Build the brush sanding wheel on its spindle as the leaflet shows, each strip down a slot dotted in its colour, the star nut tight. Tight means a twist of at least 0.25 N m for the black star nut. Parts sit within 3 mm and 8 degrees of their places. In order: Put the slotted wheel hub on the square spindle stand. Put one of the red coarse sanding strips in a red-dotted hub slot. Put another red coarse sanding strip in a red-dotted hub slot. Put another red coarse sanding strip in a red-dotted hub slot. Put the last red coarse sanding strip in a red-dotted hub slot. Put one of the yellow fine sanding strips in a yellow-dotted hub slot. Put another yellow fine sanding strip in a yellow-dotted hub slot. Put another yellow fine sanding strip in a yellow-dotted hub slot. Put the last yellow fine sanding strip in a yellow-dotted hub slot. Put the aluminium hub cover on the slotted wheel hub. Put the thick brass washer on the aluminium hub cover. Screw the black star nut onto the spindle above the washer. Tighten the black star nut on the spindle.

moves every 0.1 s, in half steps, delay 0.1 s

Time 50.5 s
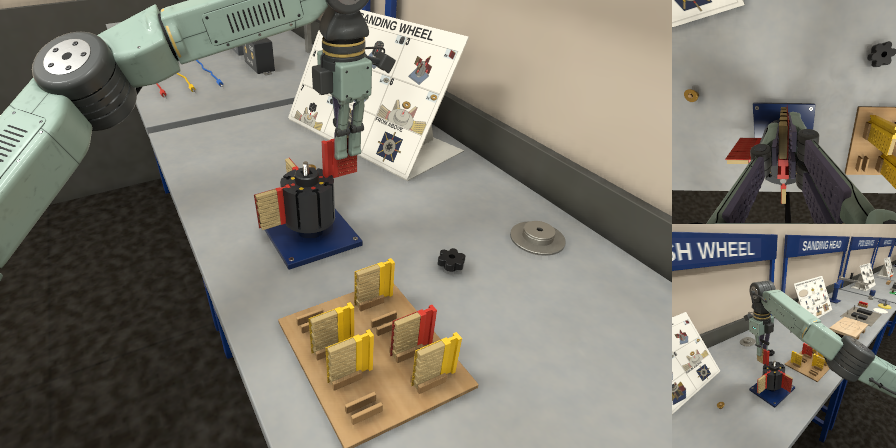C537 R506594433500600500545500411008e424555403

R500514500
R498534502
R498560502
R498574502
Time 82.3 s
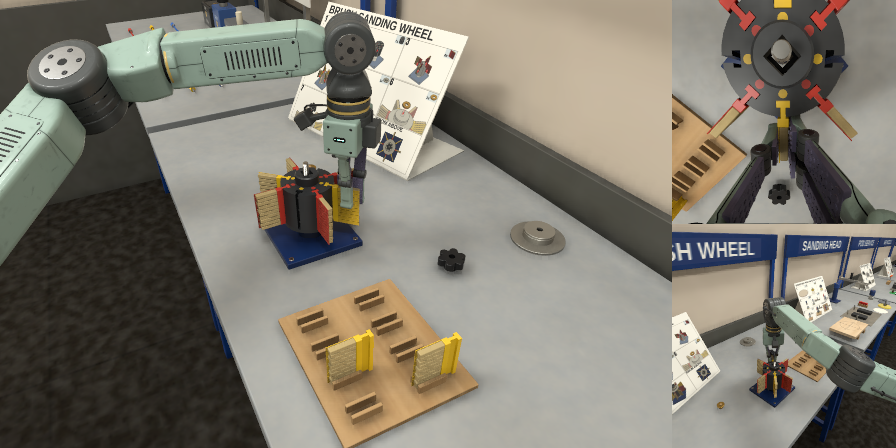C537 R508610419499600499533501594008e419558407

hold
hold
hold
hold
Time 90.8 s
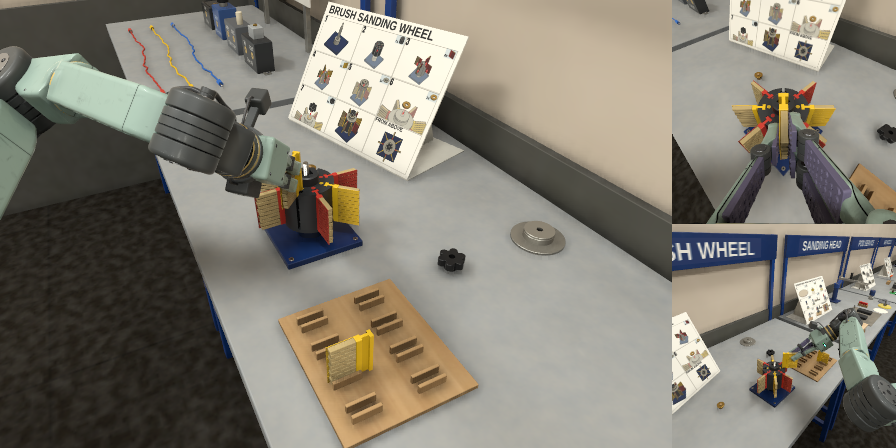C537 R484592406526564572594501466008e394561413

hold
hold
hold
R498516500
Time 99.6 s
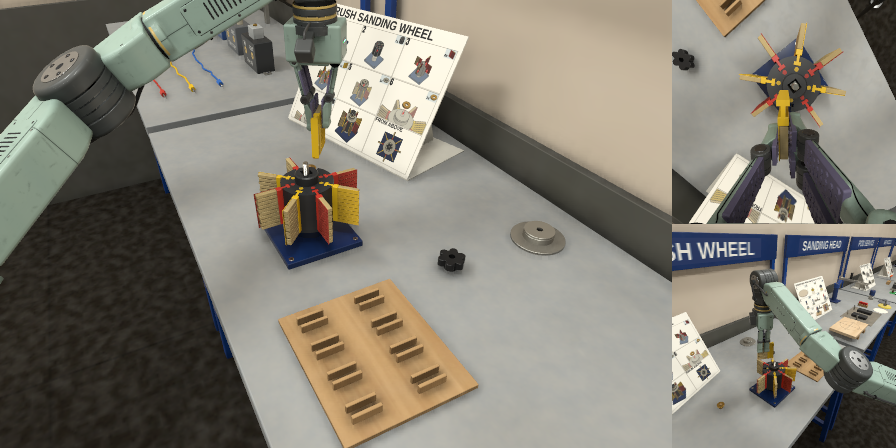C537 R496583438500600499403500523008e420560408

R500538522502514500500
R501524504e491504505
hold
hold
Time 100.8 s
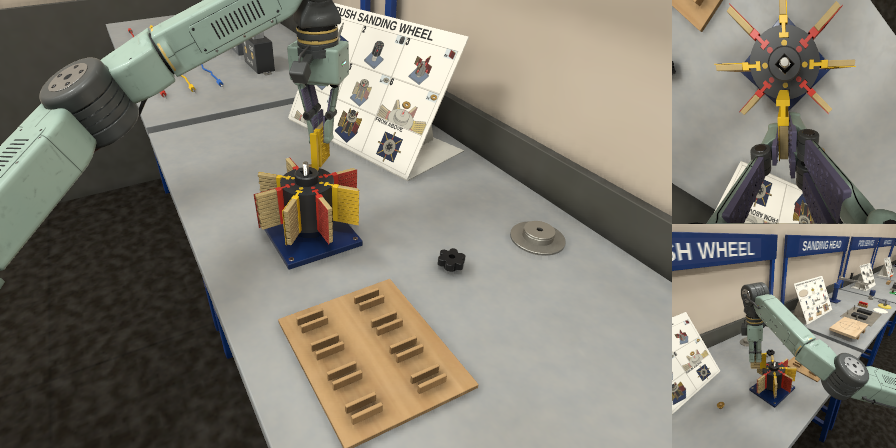C537 R497592442501600498407501536008e419564410

hold
hold
R502506500
R500500502
R500494502
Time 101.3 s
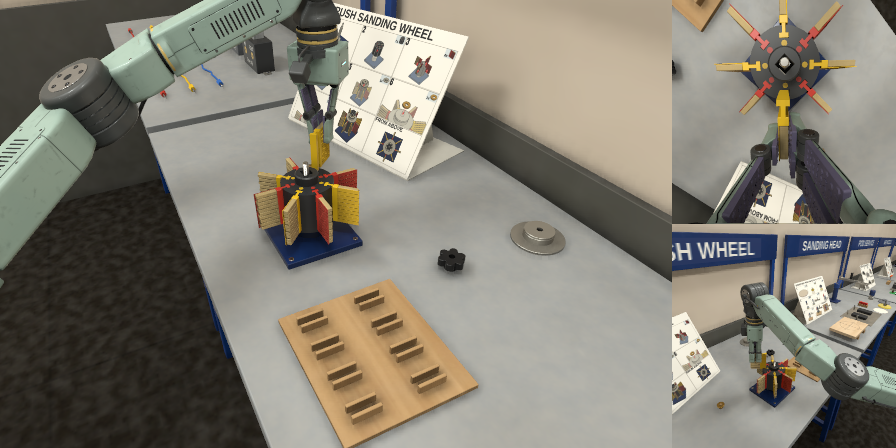C537 R497592442501600498407501536008e419564410

R500490502
hold
R500496500
hold
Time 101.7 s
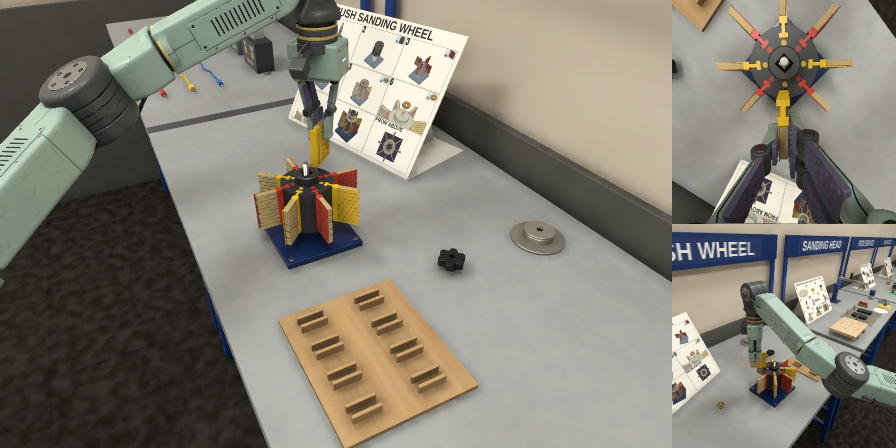C537 R497591443501600499407501536008e420564409

hold
R498502498500502500500
R496506497502502500500
R498512498
R500516498
R500512500
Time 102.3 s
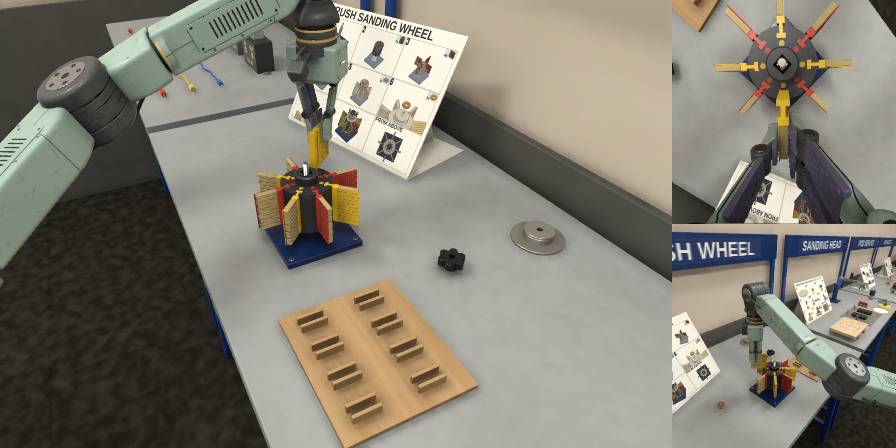C537 R496592442501600499407501537008e419564410

R498506500
hold
hold
R500516500
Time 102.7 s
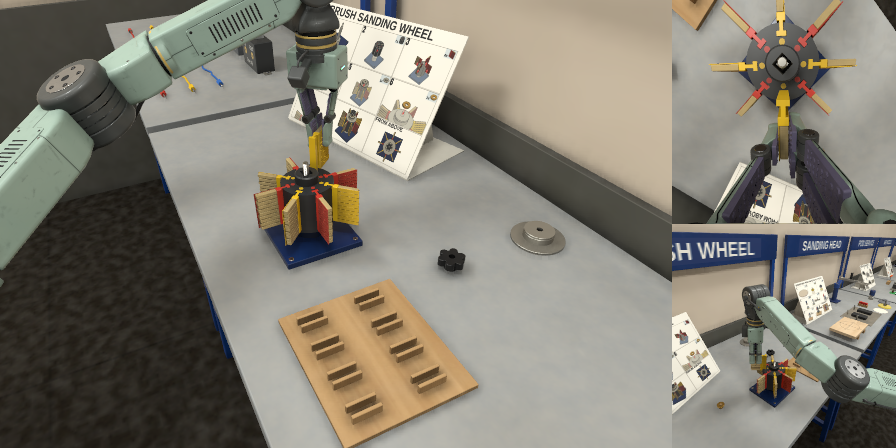C537 R496594442501600500407501536008e418565410

R500534500e487508506
R498558500e478512511
R498572498e476520512
R499564496e482528513
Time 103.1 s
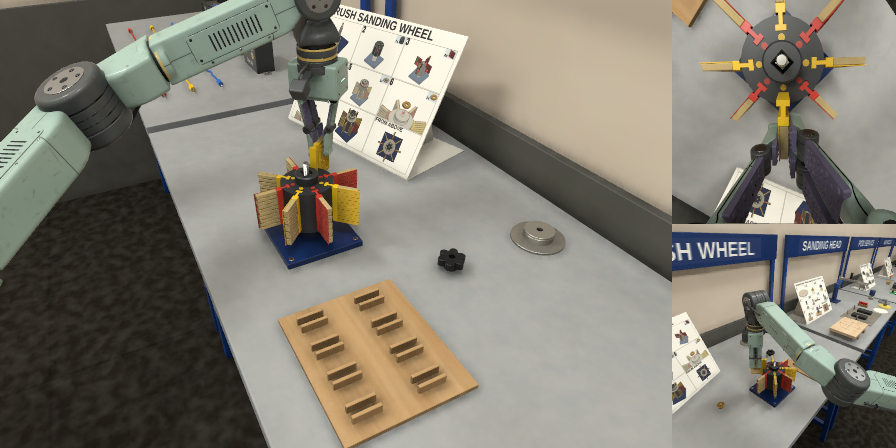C537 R496600442501600500407501537008e415566412

R501546494e489522508
R501520494
R499508496
hold
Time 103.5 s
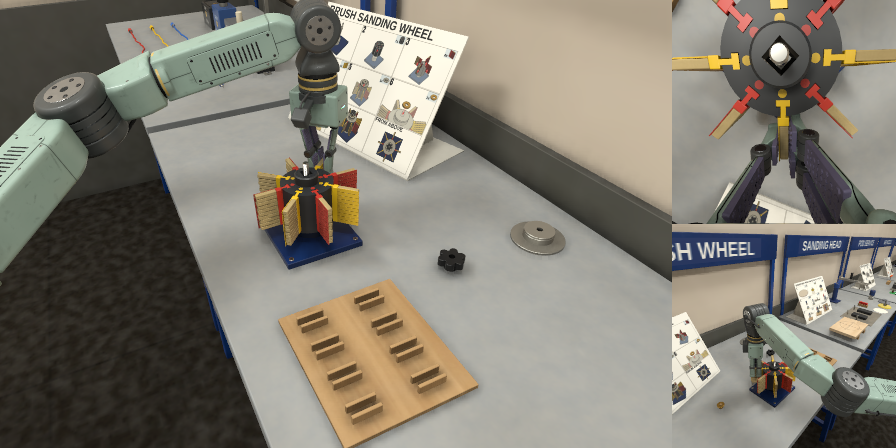C537 R496610442501600500407501536008e413570413

hold
R501506496500500500518
hold
R500502500500500500500
hold
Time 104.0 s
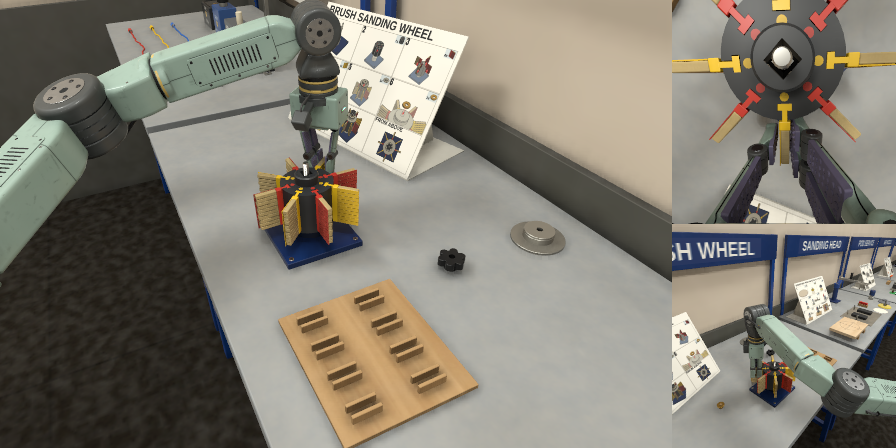C537 R496611441501600500407501536017e413571413

hold
hold
hold
hold
R500488498
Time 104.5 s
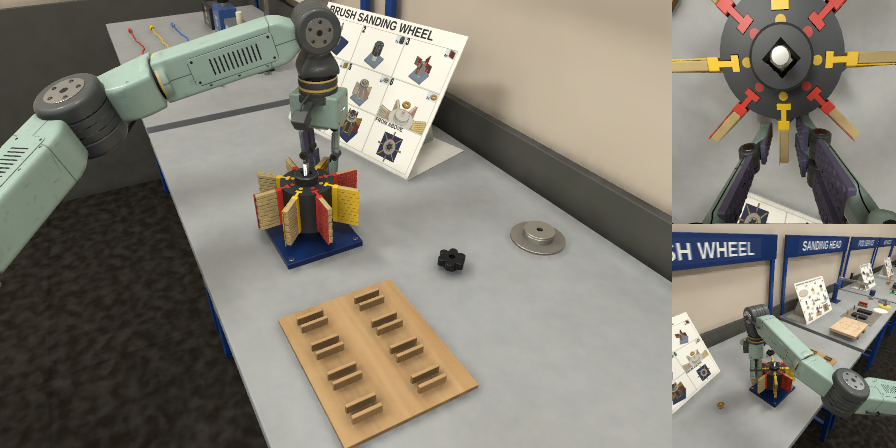C537 R496611442501600499407501536026e413571414

R500472498
R500450498
R502436500
R502442500
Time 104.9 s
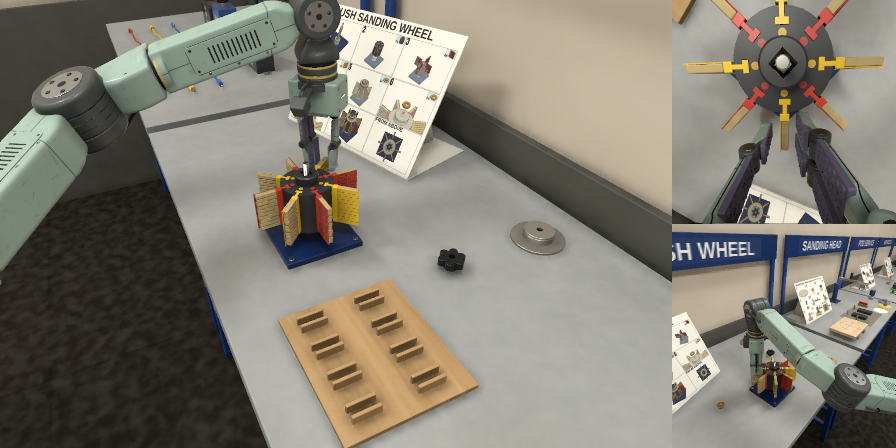C537 R496603441501600499407501536026e414568412

R502460500
R500482500
hold
R500500500
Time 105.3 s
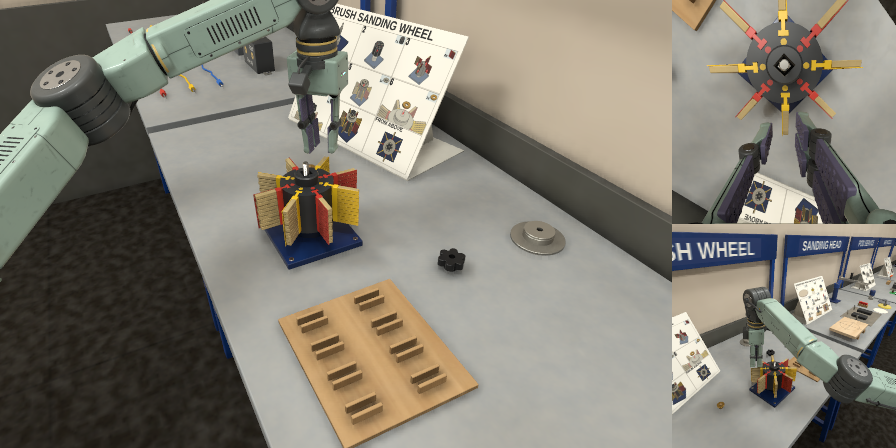C537 R497596441501600499407501536026e416564410

hold
B501499500
B509497500
B523494500
B538489500
B548486501
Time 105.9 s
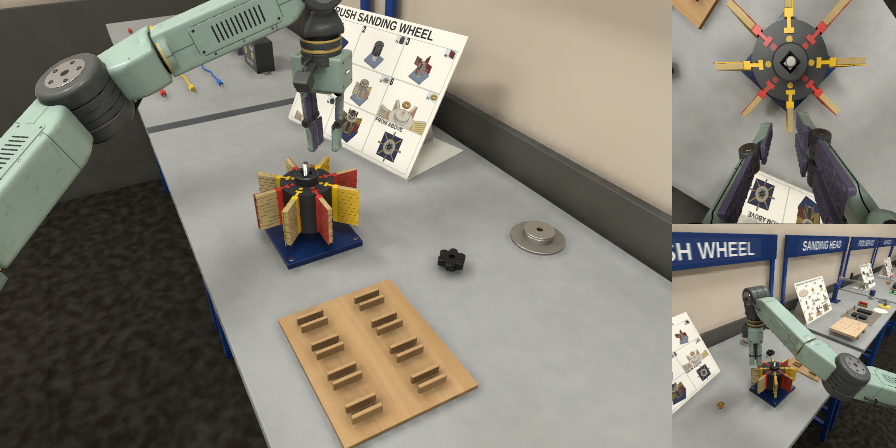C537 R500595442501600500407501536026e420563411

B553485501
B551486501
B544487500
B532491500
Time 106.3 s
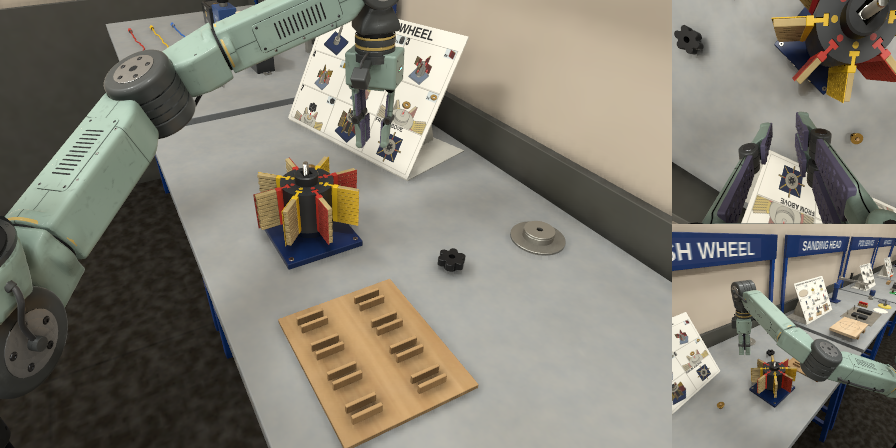C537 R522596446501600499407501536026e441563415

B515495500
hold
hold
hold
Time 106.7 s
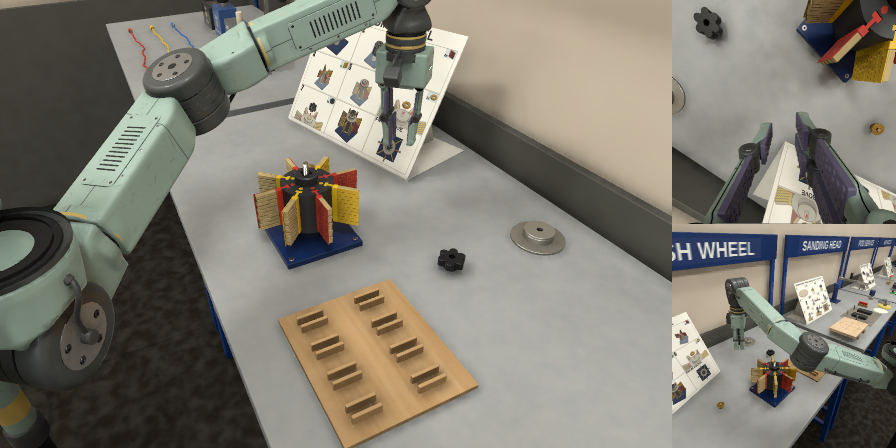C537 R531596448500600499407501536026e451563416

hold
hold
hold
R511492494500496500540
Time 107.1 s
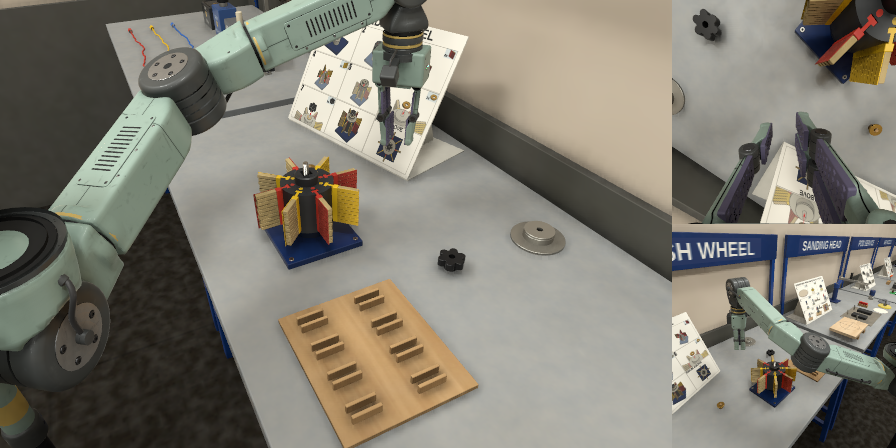C537 R530596447501600499407501536026e450563416

R524488488500488498540
R544492479501468496540
R557502473503446494540
R566510466503434492534
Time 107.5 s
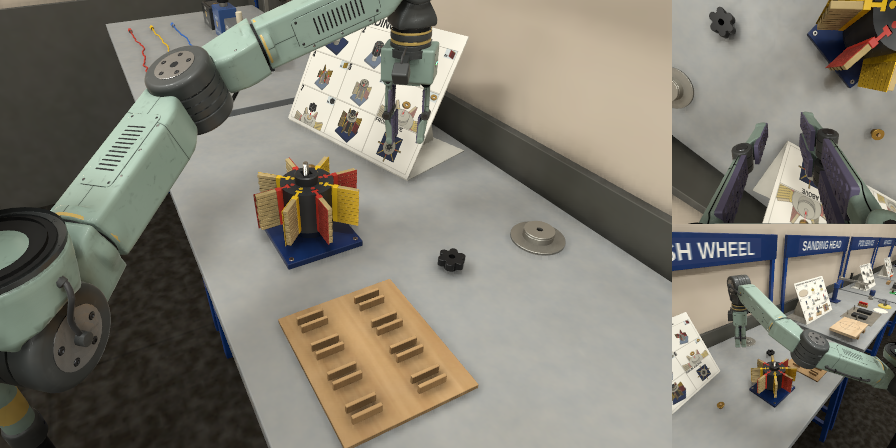C537 R535594445502600500403502526041e454563415

R566512466502430490500
R566512470500428488500
R565512472498426488500
R561512472498428489500
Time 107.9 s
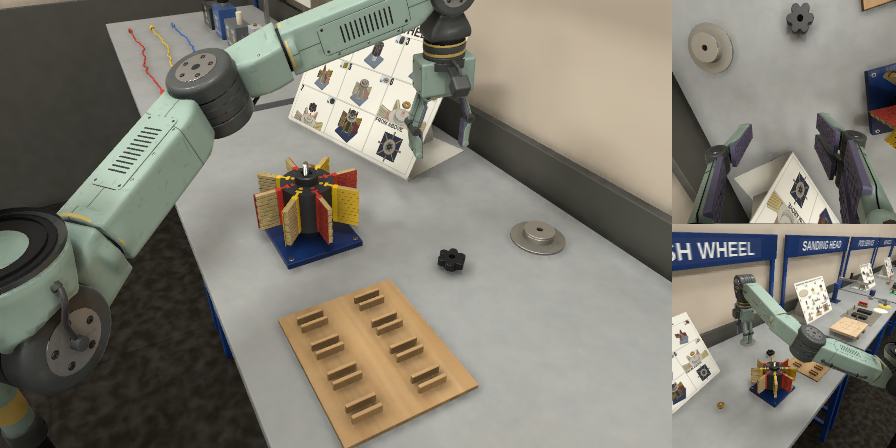C537 R549597438508600503403508477075e461563411

R560512469496430489500
R562512470496430487500
R562512468494428485500
R562514468494428485500
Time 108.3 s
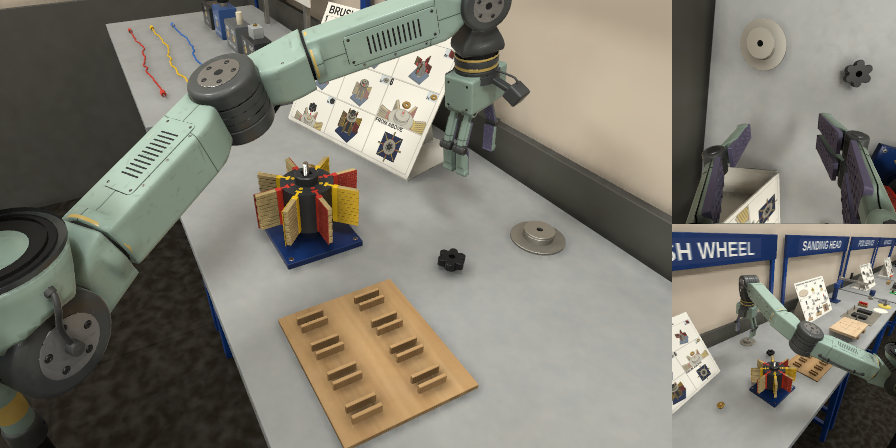C537 R562599432513599506429513431075e469564408

R564518470492428485500
R563522472492430485500
R559526471490430484500
R555532473488430484500
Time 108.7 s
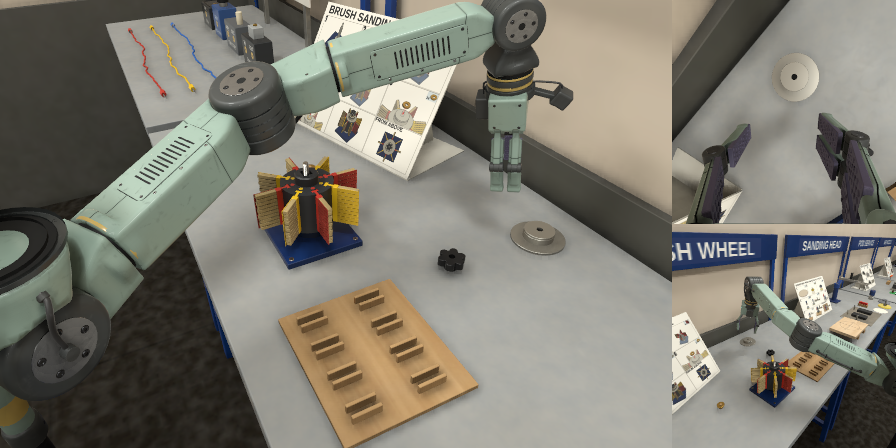C537 R575603426519598509474514404075e477565403

R549540475488430484500
R544550479488434484500
R539556482488438484500
R526554488490458488500
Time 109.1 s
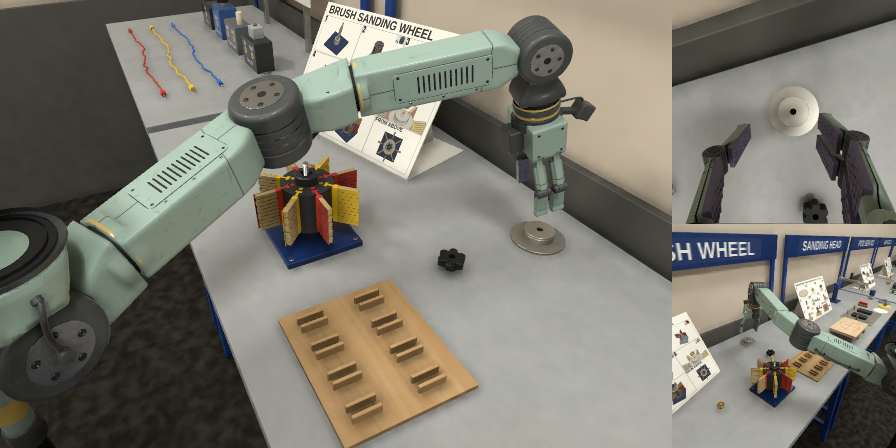C537 R586611421525596512524506403075e482569400

R513544496495480493500
R504524501499494496500
hold
hold
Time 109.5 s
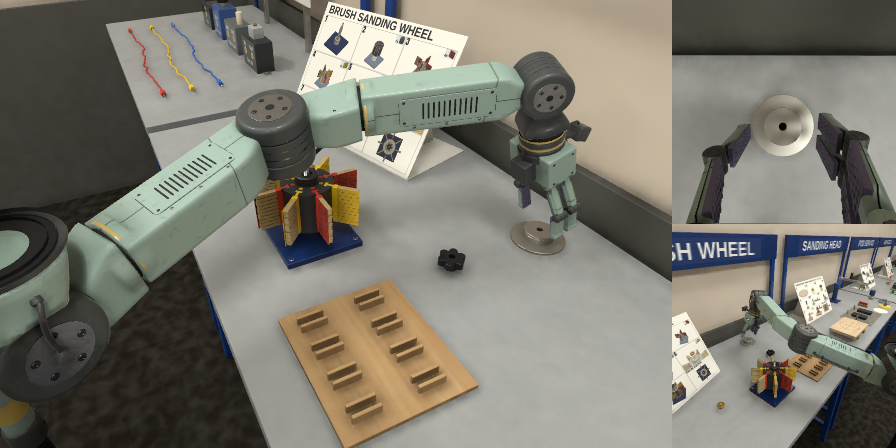C537 R589620419528595513544500410075e483573401

hold
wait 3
R498500500
hold
hold
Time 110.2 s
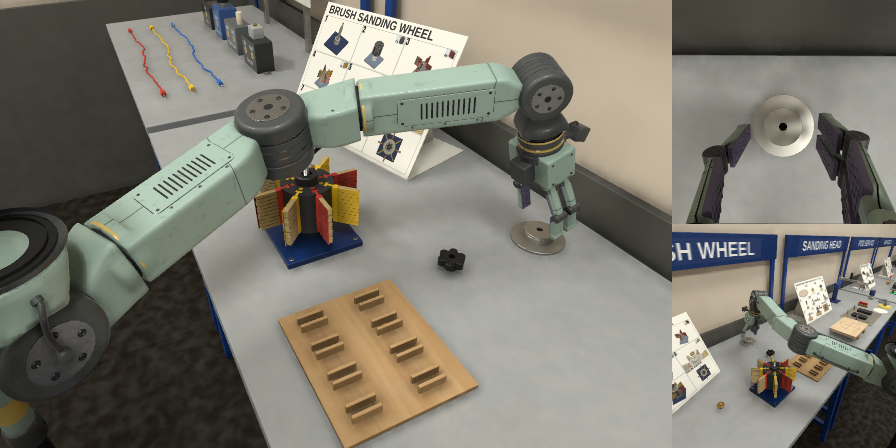C537 R589620419528595513544500410075e483573401

hold
R504514503
R505530505
R503540505
R499534504
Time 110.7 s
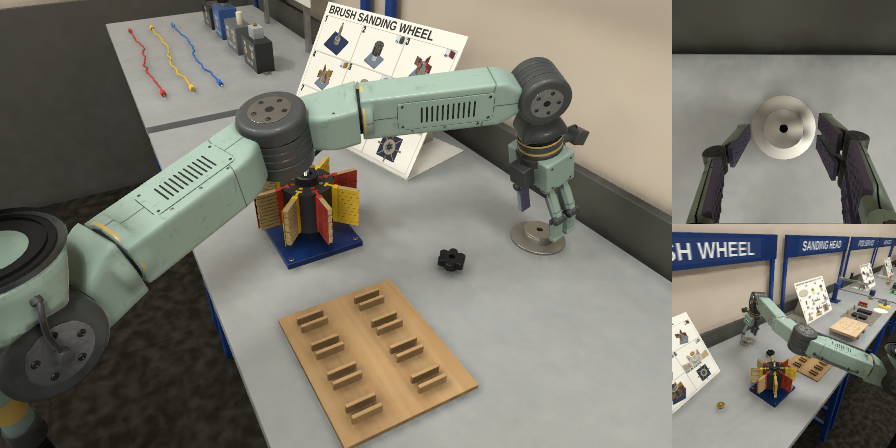C537 R590623419528595513544500410075e483575401

R498520502
hold
hold
R500500500500498502460
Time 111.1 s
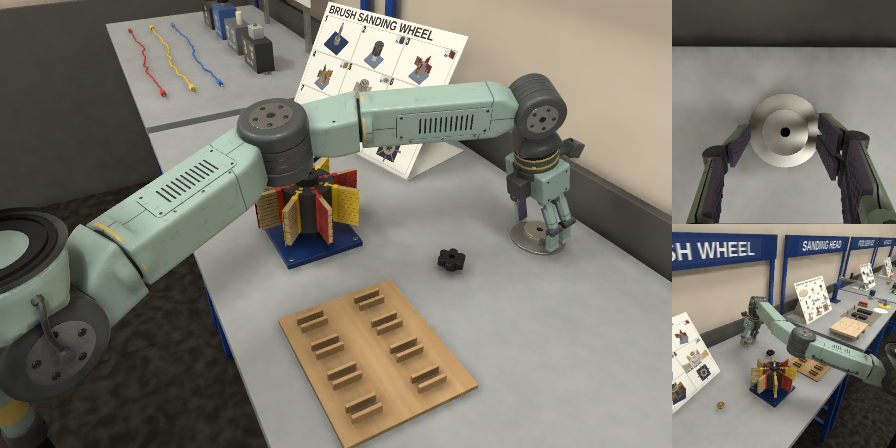C537 R590628420528595513544500410075e483577402

hold
R500500500500500500500
hold
hold
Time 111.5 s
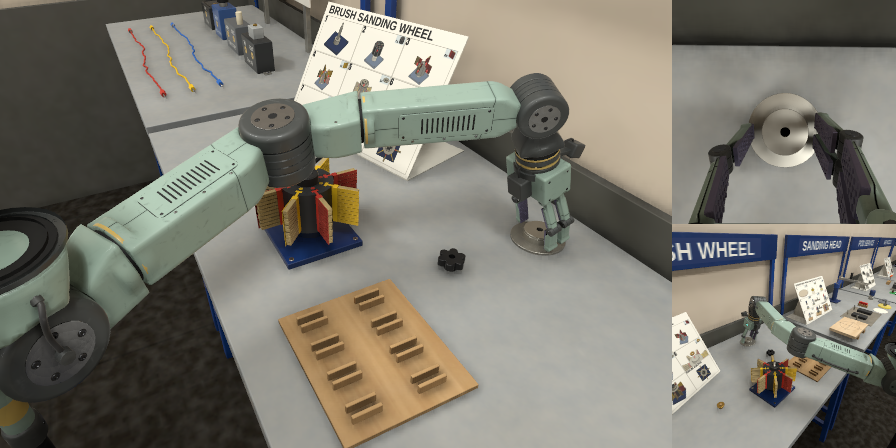C537 R590628420527595514544500410064e483577402

hold
hold
hold
hold
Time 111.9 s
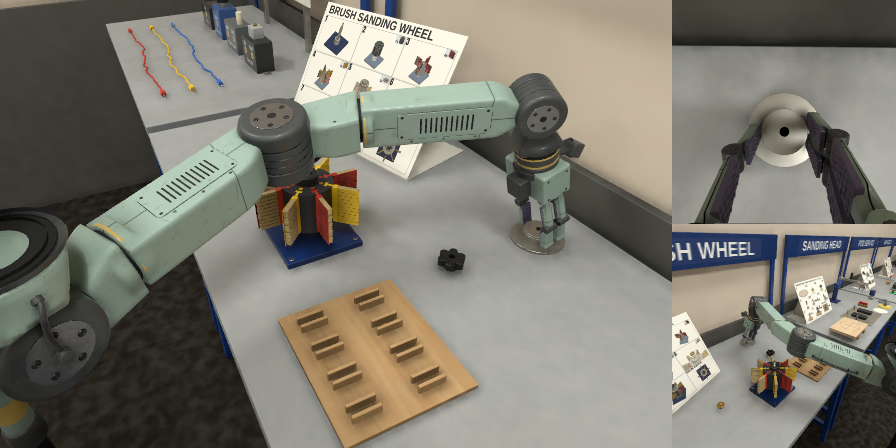C537 R589628420528595513544500410051e483577402

hold
hold
hold
R500486500
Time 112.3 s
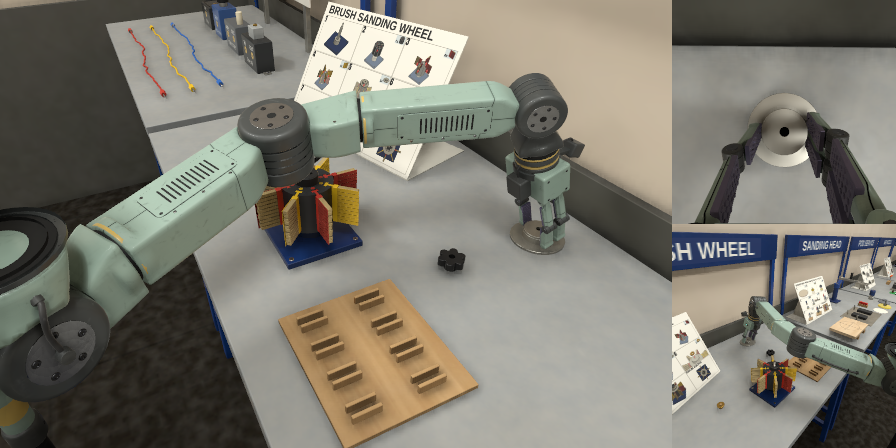C537 R589628420528595513544500410050e483577402

R498468498
R488438498500498500500
R472418499500494500500
R449414502500488500500
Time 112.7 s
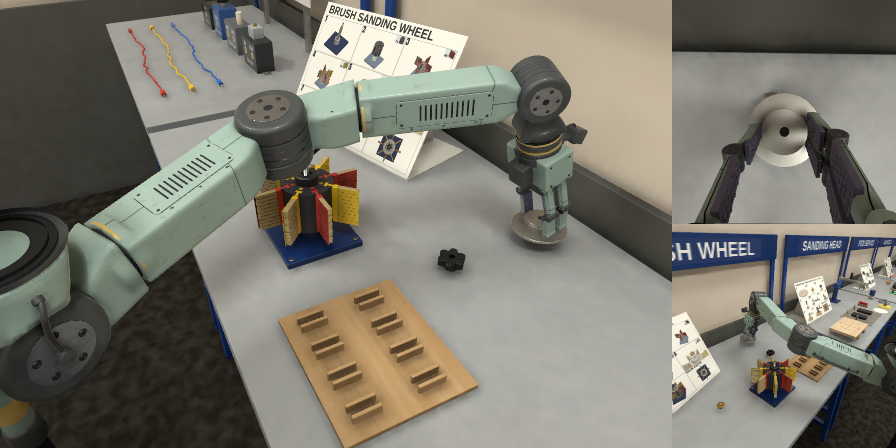C537 R588619420527595514545500411050e482574402

R430422505500486500500
R414436506500484500500
R402446504500484502500
R394458503498484502500e409478538
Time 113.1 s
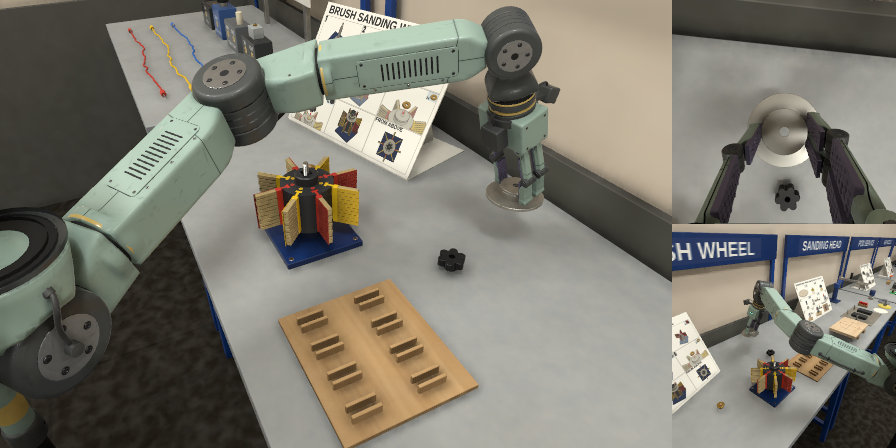C537 R573604420527595517554500416050e470563407

R394470503498484502500e413498538
R395478507498482502500e412498532
R397478510500482502500
R395478507500484502500e416498519
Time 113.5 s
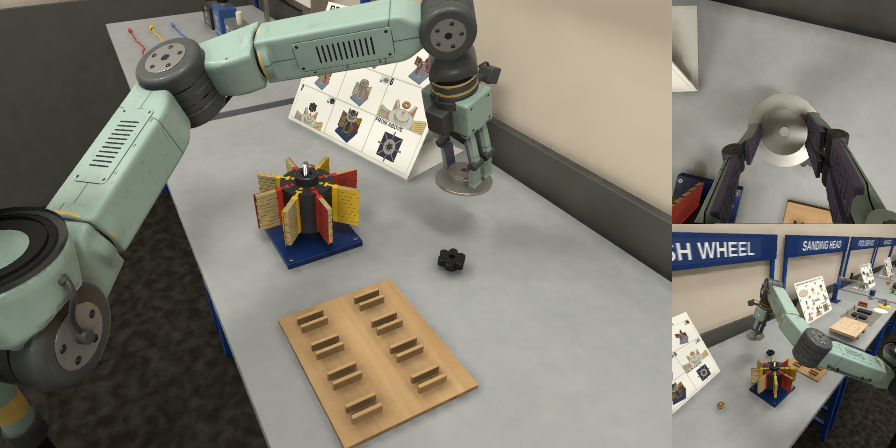C537 R551597421524595520564500423050e450560415

R392478505498484502500e416514521
R392480507498484502500e413510514
R390480506498482502500e408498505
R390482506500484502500
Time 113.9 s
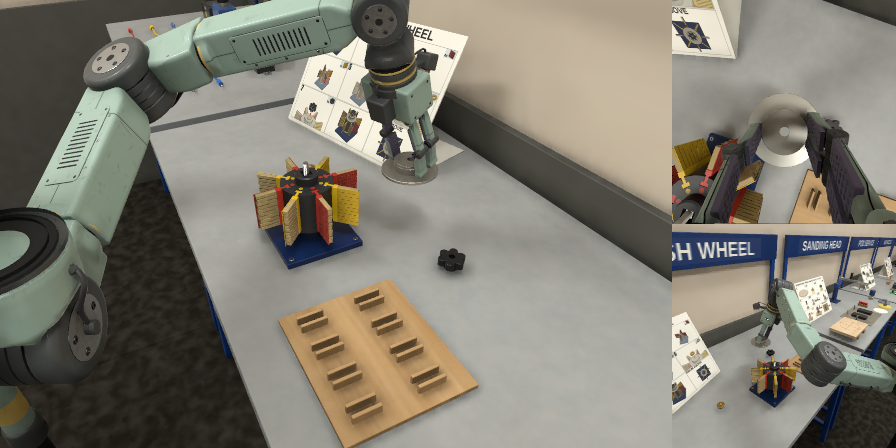C537 R529593423522595523572500431050e431560418

R390484506500484502500
R389484508498484502500
R389484508498484502500
R395490509498486502500e407498477
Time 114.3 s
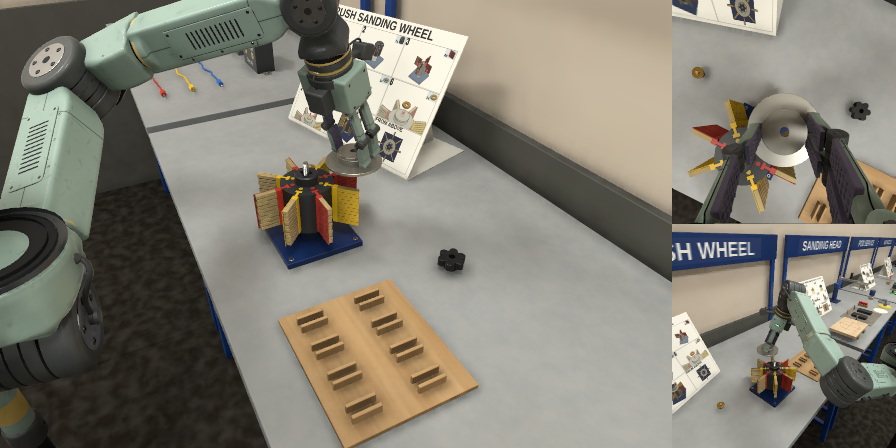C537 R506589424519595525579500439050e411559417

R410500506500490502500e417500474
R441514503e444506483
R474524500
R496518499
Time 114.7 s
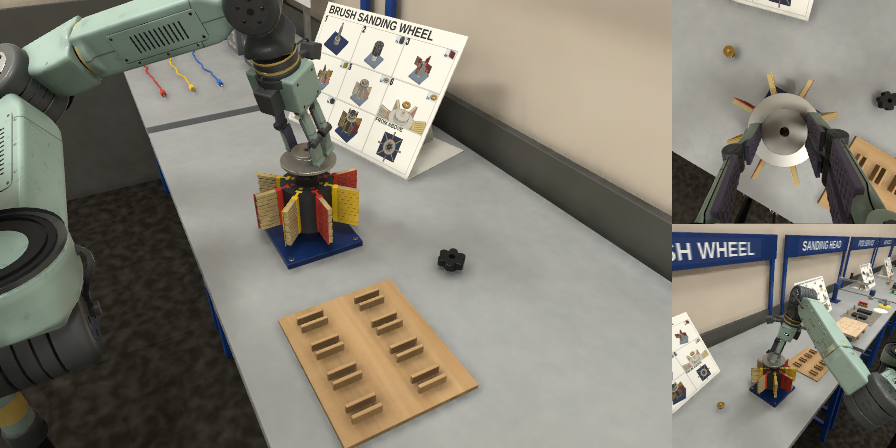C537 R490590425517595526583500444050e394560413

hold
hold
hold
R496504499498500500500
R494510499
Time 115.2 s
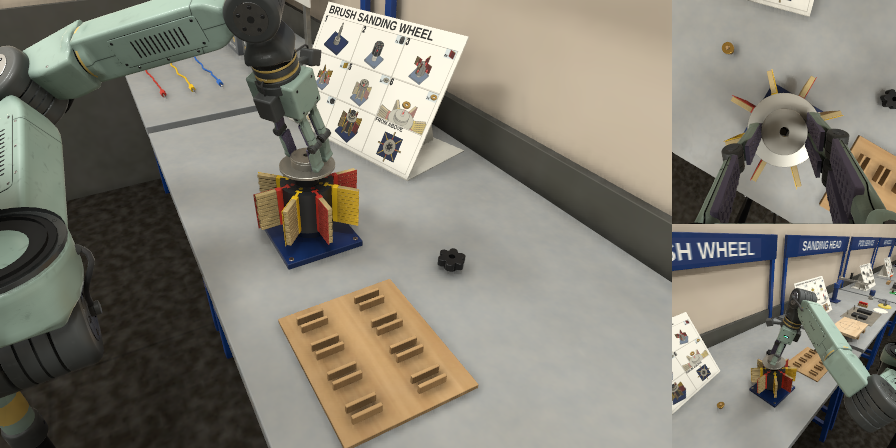C537 R490592425517595526583501444050e394561413

R496512499
R498512500
R500514498
R498518498
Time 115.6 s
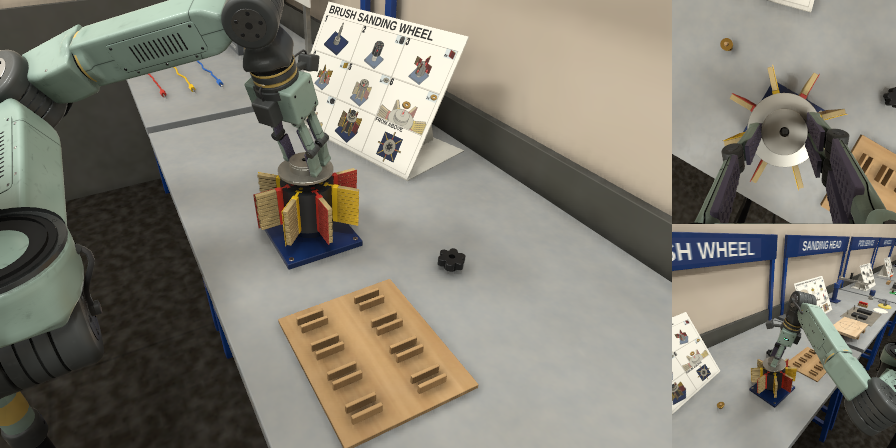C537 R489594424517595525583500444050e393563413

R500520500
R500518500
R500512500
hold
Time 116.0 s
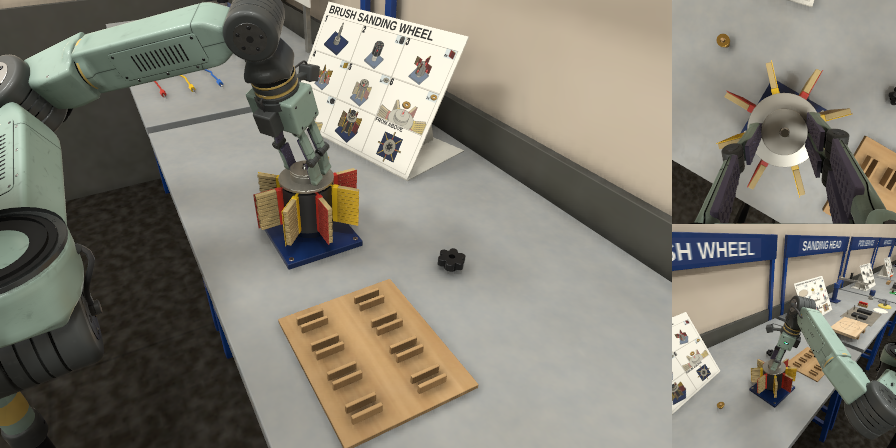C537 R489598424517595525583500444050e392564413

hold
R500500500500500500516
hold
hold
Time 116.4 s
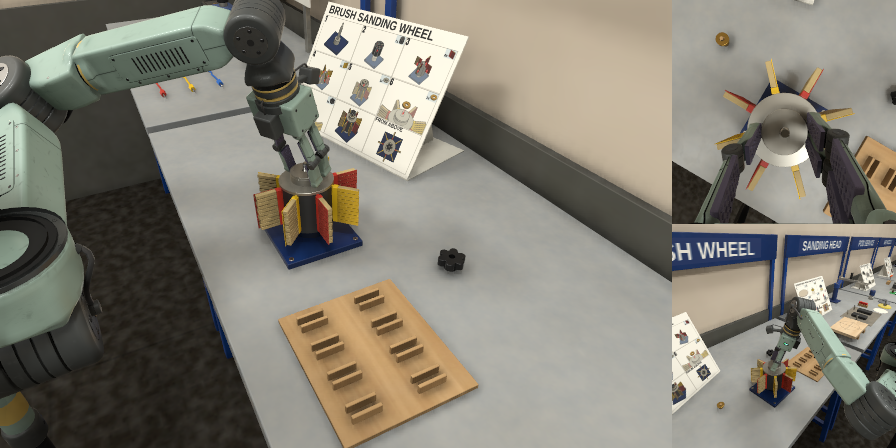C537 R489599424517595525583500444053e392564413

hold
hold
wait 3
R498486500
R497470506500498500480
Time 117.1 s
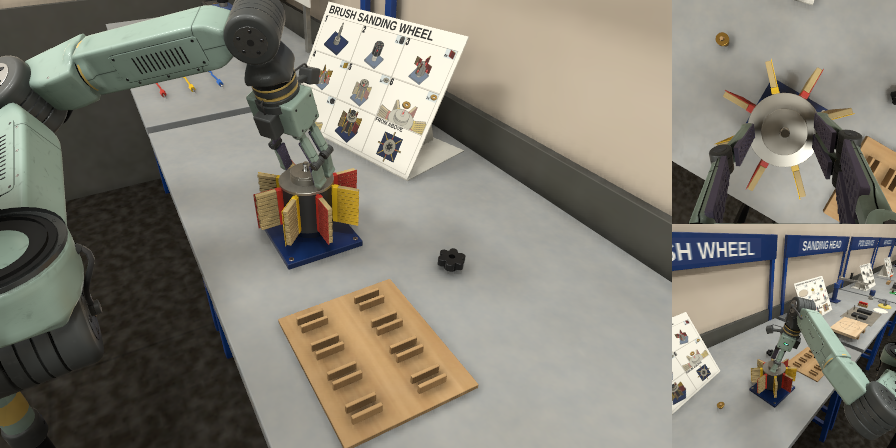C537 R489599424517595525583500444067e392564413

R497462532496494499500
R498470562492490501500
R500496587489484502500
R502518602487478504500
